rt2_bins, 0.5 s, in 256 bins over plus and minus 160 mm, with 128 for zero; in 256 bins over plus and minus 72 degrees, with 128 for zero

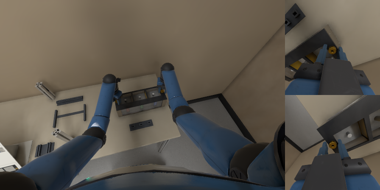R 636 -211 129, 0 0 -100, 21 98 0, 36. L 586 123 126, 1 0 -100, 56 83 0, 36. Base. Camera 101 -7 908, 55 -6 -83, -10 -99 0

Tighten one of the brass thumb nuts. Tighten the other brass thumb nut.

0 128 128 128 128 128 127 247 127 128 128 128 128 128 254 128 128 128
